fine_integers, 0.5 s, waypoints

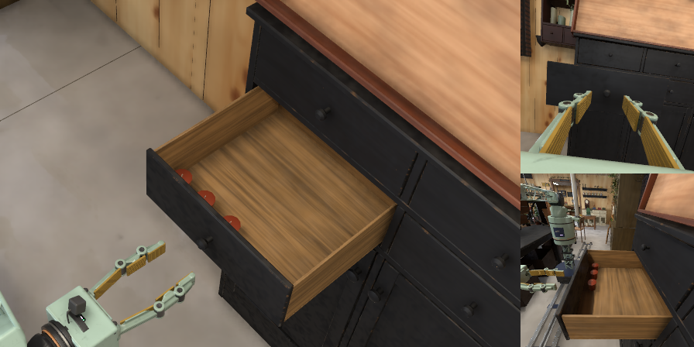R 985 350 71, 0 100 0, 100 0 0, 80. Camera 1614 -189 1458, -39 48 -79, 67 73 11
98506,34975,7073,-12066,-12101,-12124,7982

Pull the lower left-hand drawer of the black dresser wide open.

98537,31876,7088,-11989,-12144,-12056,7981
